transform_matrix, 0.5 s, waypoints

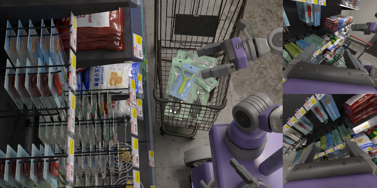R 237 -250 1373, 95 10 -30, -3 -92 -39, 94. L 233 88 1376, 51 -82 -25, -85 -52 -3, 94. Camera 448 274 2379, -2 -39 -92, -100 5 0
right matrix: 0.315 -0.027 0.949 0.237 -0.374 -0.922 0.098 -0.250 0.872 -0.386 -0.301 1.373; gripper: 0.094
left matrix: 0.110 -0.851 0.513 0.233 -0.231 -0.524 -0.820 0.088 0.967 -0.028 -0.254 1.376; gripper: 0.094

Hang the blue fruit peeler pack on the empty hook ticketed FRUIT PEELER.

right matrix: 0.316 -0.027 0.948 0.237 -0.374 -0.922 0.098 -0.250 0.872 -0.386 -0.301 1.327
left matrix: 0.111 -0.852 0.512 0.233 -0.232 -0.524 -0.820 0.088 0.966 -0.028 -0.255 1.328
